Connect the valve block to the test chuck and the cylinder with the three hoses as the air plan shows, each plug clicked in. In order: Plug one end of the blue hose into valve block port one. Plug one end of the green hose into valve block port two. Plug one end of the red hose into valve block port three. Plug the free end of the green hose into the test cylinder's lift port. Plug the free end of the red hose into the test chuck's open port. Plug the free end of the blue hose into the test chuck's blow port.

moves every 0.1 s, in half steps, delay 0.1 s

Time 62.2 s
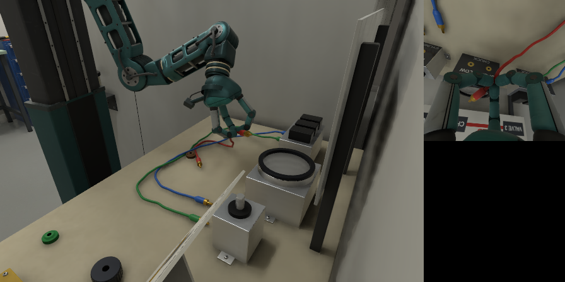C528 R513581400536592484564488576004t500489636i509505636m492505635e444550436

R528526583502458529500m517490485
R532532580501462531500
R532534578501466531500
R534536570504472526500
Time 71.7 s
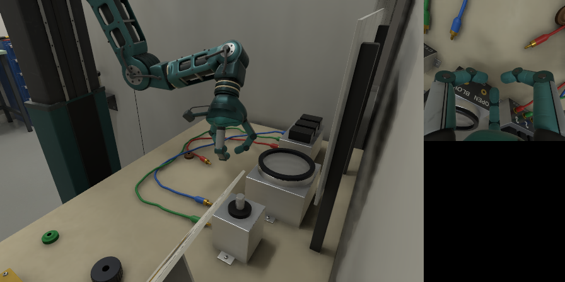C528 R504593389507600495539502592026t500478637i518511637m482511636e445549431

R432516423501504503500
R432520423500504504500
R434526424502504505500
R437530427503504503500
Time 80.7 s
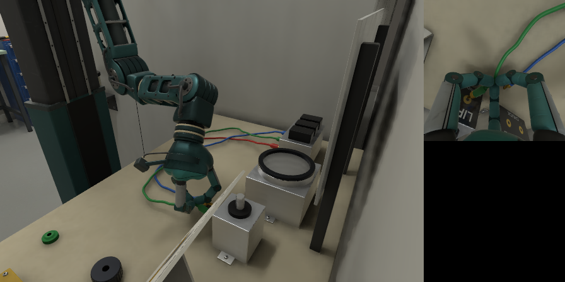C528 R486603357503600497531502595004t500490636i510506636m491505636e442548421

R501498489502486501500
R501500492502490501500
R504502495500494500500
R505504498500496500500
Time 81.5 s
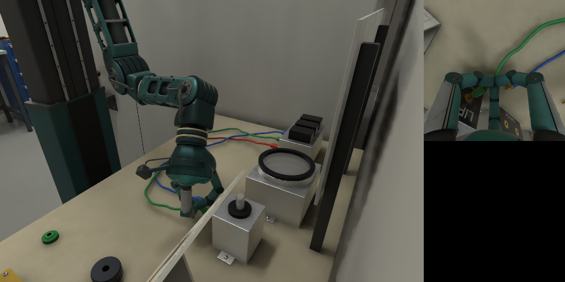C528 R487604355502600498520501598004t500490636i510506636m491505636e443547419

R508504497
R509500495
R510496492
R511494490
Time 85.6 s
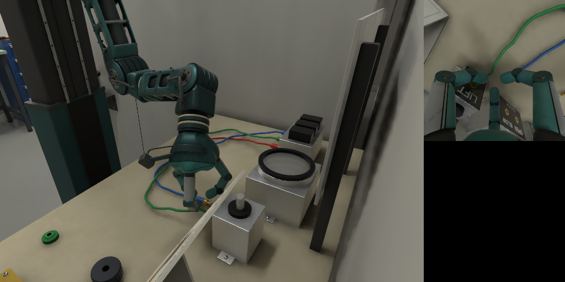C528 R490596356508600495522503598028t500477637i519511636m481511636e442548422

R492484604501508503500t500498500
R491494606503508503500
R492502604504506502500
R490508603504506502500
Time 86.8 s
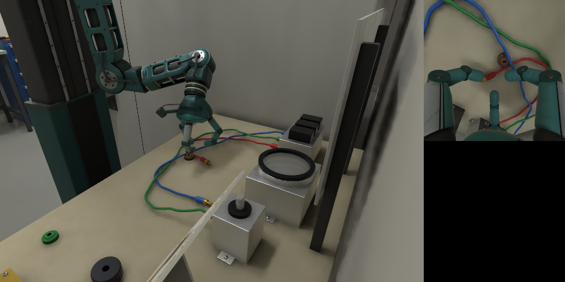C528 R485601417503600496536503593041t500471637i525514636m475514636e425553442

R499520511
R500510504
R500504500
hold
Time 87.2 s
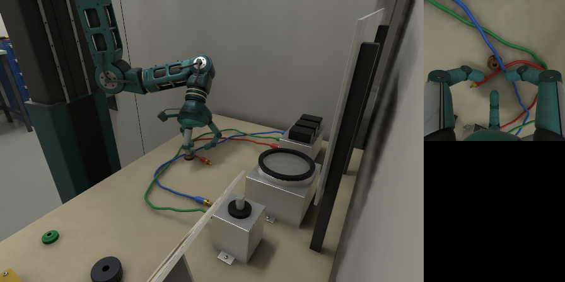C528 R485605420502600497537502593041t500471637i525514636m475514636e424553442

hold
R500500500
R500500500500502500500
R503500497500504500500
R507500494500508500500
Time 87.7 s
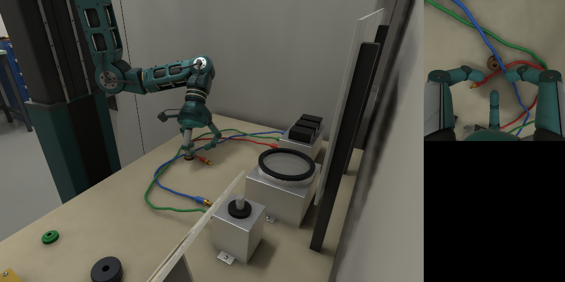C528 R485606420502600497538502593041t500471637i525514636m475514636e424553442

R508500493500510500500
R509500491500510500500
R510500492501510498500
R510500493501510498500
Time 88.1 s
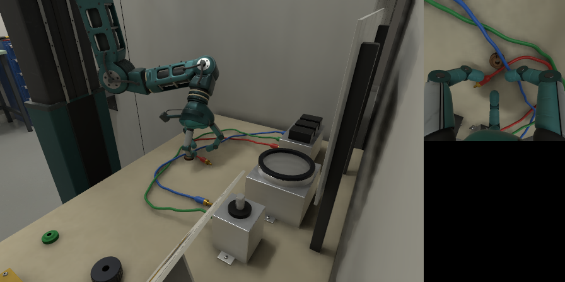C528 R487606418503600497545501589041t500471637i525514636m475514636e428553442

R508502493500510500500
R508502493500510500500
R508502493498510499500
R508502493499512497500
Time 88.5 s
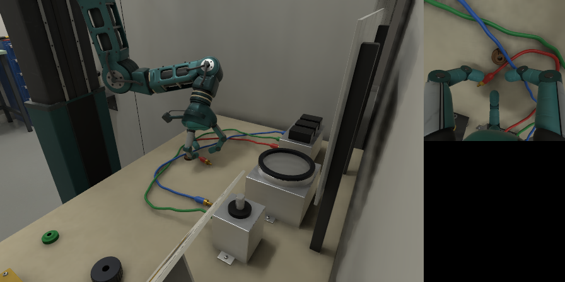C528 R489606417503600497551501586041t500471637i525514636m475514636e430553441

R508504493501514498500
R508504493500514500500
R508504493500512500500
R508506493501510498500
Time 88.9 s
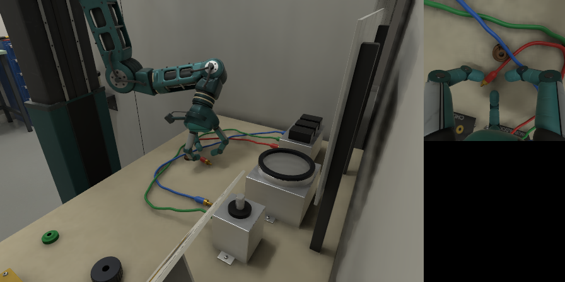C528 R490607415503600497560501580041t500471637i525514636m475514636e434552440

R507508494501510498500
R506508496
R503508497500502500500
R503510497
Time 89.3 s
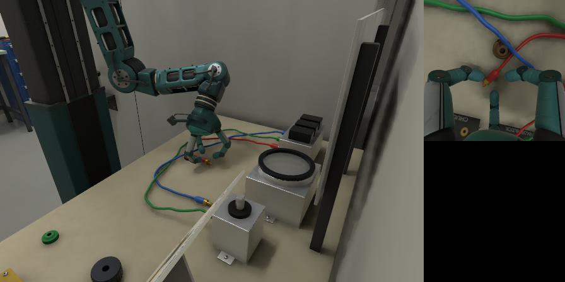C528 R491609414504600497563500577041t500471637i525514636m475514636e435552440

R503510497
R501510498
R498510499
R498508499
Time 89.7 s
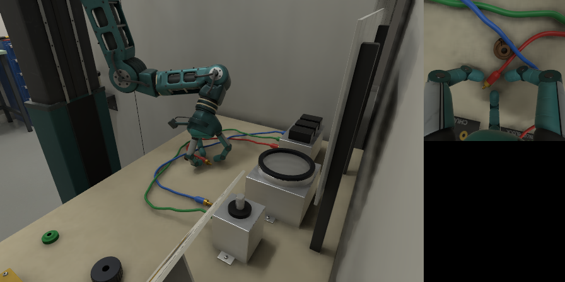C528 R492611413504600497563500577041t500471637i525514636m475514636e436552440

R500508500
R500508500
hold
hold
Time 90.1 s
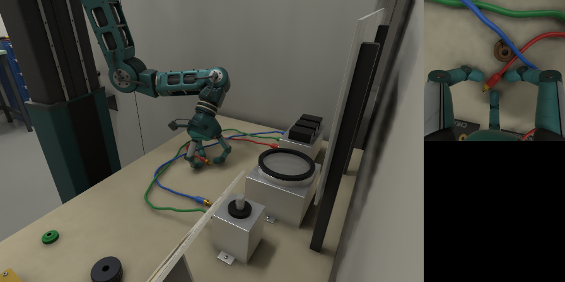C528 R492612413504600497563500577041t500471636i525514635m475514636e436552440

Rt500504500i499499501m502499500
R500504500t500506500i497498501m504498500
Rm504498500
Rt500503500i497498501m504498500
R500504500t500502500i497498501m504498500
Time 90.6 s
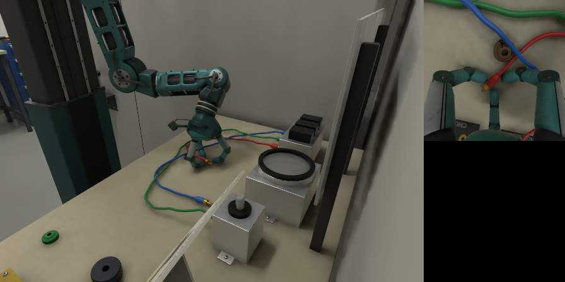C528 R492612414504600497563500577033t500477636i522513635m478512636e436552440

Rt500502500i497498501m504498500
Rt500503500i497498501m504498500
R500504500t500503500i497498501m504498500
Rt500503500i497498501m504498500
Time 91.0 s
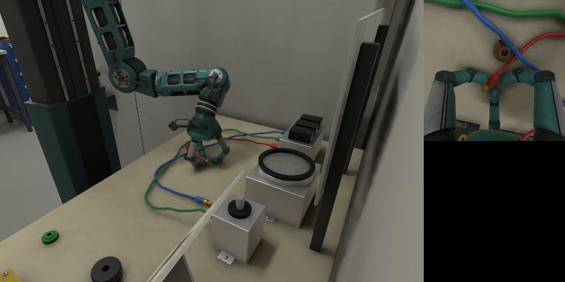C528 R492612414504600497563500577025t500479636i518511635m482510636e436552440

R500506500t500498500i501501501m504497500
Rm504497500
Rt500502499i497498499m503498498
Rt500509496i490494495m509495493
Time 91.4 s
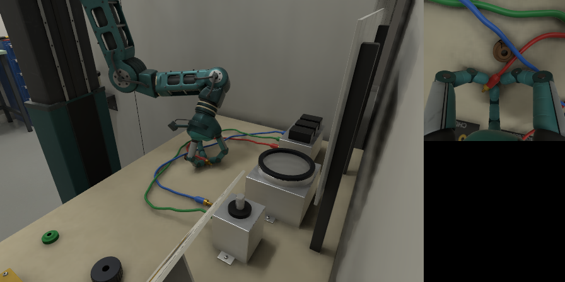C528 R492612414504600497563500577021t500479635i517510635m487507636e436552440

R500504500t500515492i483490489m514492487
Rt500514492i484490488m515491487
Rt500515491i486491490m514492489
Ri490493493m512492491
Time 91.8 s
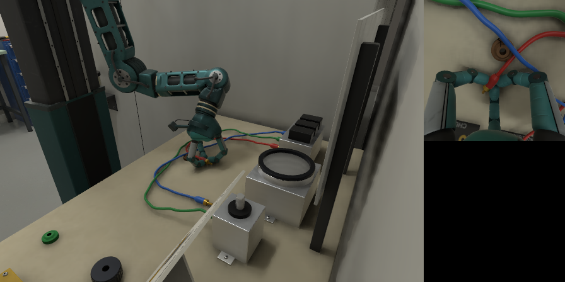C528 R492612413504600497563500577011t500481635i510506632m491505633e436552440

Ri490493493m512492491
Ri490493492m511492491
R500502500i490492492m511492491
R500498500i490492492m511492491
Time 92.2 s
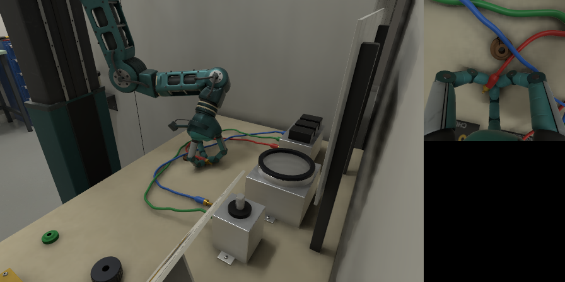C528 R492612414504600497563500577011t500481635i510506633m491505633e436552440

R503496499t500516490i491492492m511491491
R509496500500496500500t500516489i491492492m511491491
R520496500500494500500i491492492m510491491
R529496500500492500500i491491492m510491491
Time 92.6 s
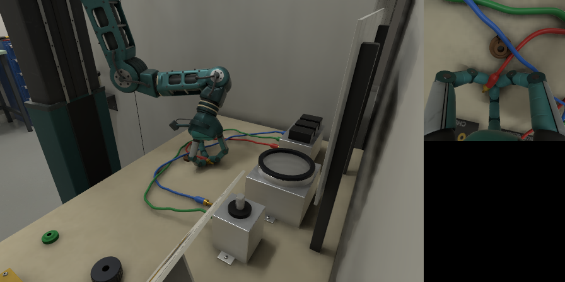C528 R494612414504600497562500579011t500480636i510506633m491505634e437551440

R535496496500490500500i491491492m510491491
R536496492502488501500t500517488i492491492m510490491
R537498491502488501500i492491492m510490491
R536500488500490500500i492491492m509490491
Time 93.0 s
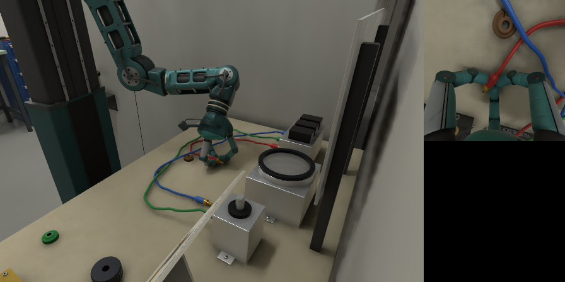C528 R502611412504600498555500584011t500480636i510506633m491505634e444550439

R535500485499490502500i492490492m509490491
R535500485500490500500i492490492m509490491
R531502485500492500500t500517487i492490492m509490491
R525504485500492500500i493490492m508490491
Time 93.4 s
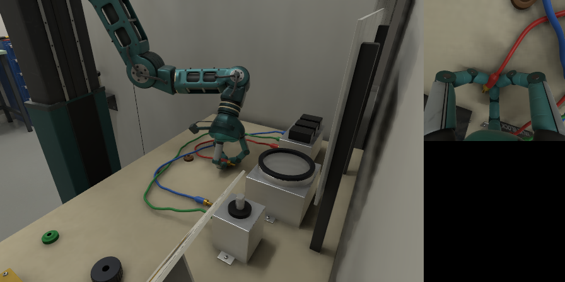C528 R508611410503600498550500587011t500480636i510506633m491505634e450548437

R519502487500494500500i493490492m508490491
R512502492500496500500i493490493m508489492
R506502496i493490493m508489492
Ri493490493m508489492
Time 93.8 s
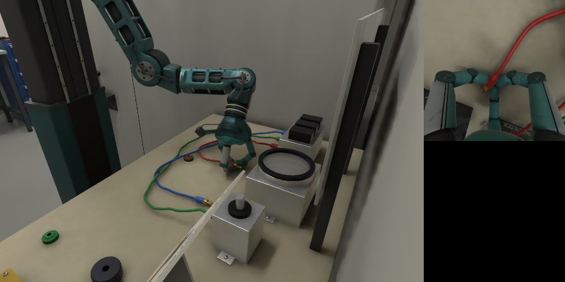C528 R512612407503600498546500589011t500480636i510506633m491505634e454546436

Ri494490493m507489492
Ri494490493m507489492
Rt500517486i494490493m507489492
Rt500511492i496494496m505494496
Rt500502499i499499499m501499499
Rt500499500i501500500m499500500
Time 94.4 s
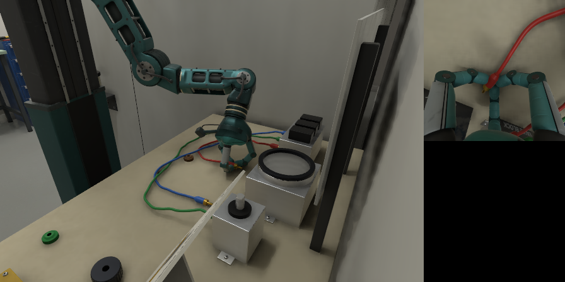C528 R512612407503600498546500589011t500480636i510506633m491505634e454546436

Rt500499500i501501500m499501500
Rt500499500i502501500m498501500
Rt500499499i502501500m498501500
Rt500494500i508505501m490506501
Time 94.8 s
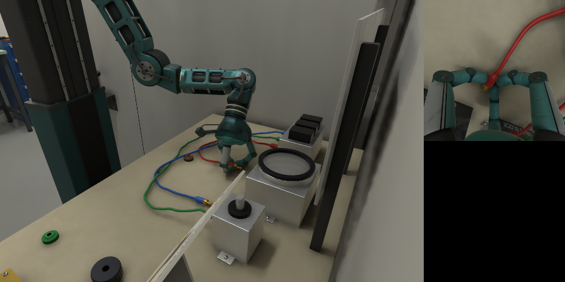C528 R512612407503600498546500589015t500477637i512507633m490506634e454546436

Rt500489501i512507502m484510501
Rt500492501m487508502
Ri506504502m493504502
Rm499501501
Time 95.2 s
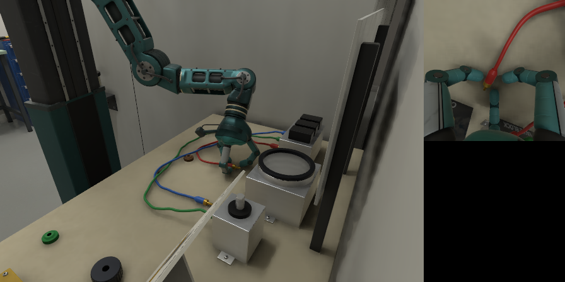C528 R512612407503600498546500589041t500468637i523513635m475514636e454546436

hold
R501498498t500499500
R501492498t500501500i499500500m502499499
R502484501t500505498i495497497m506496497
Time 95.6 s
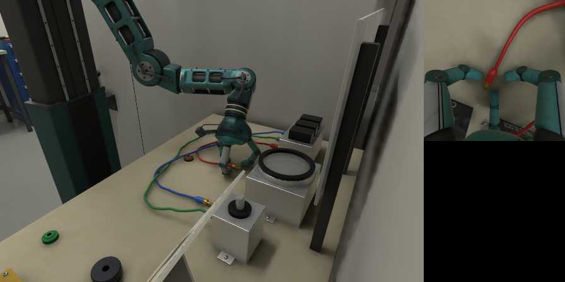C528 R512612407503600498546500589043t500467637i524514636m475514636e454546436

R500478500t500508497i490494495m510494495
R497478501500496500500t500502500i502501501m498501501
R492486503500490500500
R485492509501484503500
